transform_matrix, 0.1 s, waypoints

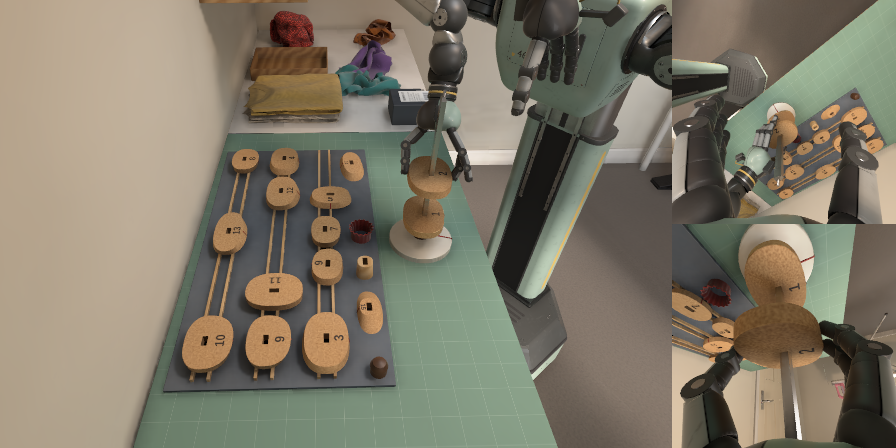R 459 -17 1003, 41 34 -85, -58 81 4, 88, tips 0 -55 145, 23 46 147, 0 51 147, -23 80 145. L 433 148 1245, -2 12 -99, 98 19 0, 126, tips 0 76 145, 23 -74 147, 0 -74 147, -23 -74 147. Base. Camera 1121 489 1575, -46 -58 -67, -78 62 0
right matrix: -0.704 -0.578 0.413 0.459 -0.471 0.815 0.338 -0.017 -0.532 0.043 -0.846 1.003; gripper: 0.088; thumb: 0.000 -0.055 0.145; index: 0.023 0.046 0.147; middle: 0.000 0.051 0.147; ring: -0.023 0.080 0.145
left matrix: -0.189 0.982 -0.025 0.433 0.974 0.190 0.120 0.148 0.122 -0.002 -0.993 1.245; gripper: 0.126; thumb: 0.000 0.076 0.145; index: 0.023 -0.074 0.147; middle: 0.000 -0.074 0.147; ring: -0.023 -0.074 0.147
base: 0.000 0.000 0.000

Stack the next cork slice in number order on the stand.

right matrix: -0.690 -0.598 0.408 0.458 -0.487 0.801 0.348 -0.018 -0.535 0.042 -0.844 0.974; gripper: 0.074; thumb: 0.000 -0.036 0.145; index: 0.023 0.032 0.146; middle: 0.000 0.035 0.147; ring: -0.023 0.079 0.145
left matrix: -0.181 0.983 -0.028 0.433 0.976 0.183 0.120 0.148 0.123 -0.006 -0.992 1.245
base: 0.000 -0.001 0.001
